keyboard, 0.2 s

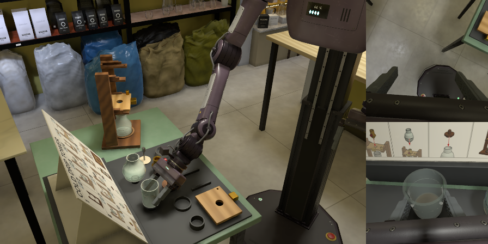R -110 814 776, -64 57 -51, -62 0 78, 57. L 495 611 744, -22 94 -26, -77 -1 64, 110. Base. Camera 866, 0 56 83, 100 0 0

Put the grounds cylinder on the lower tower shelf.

R> w1 x6
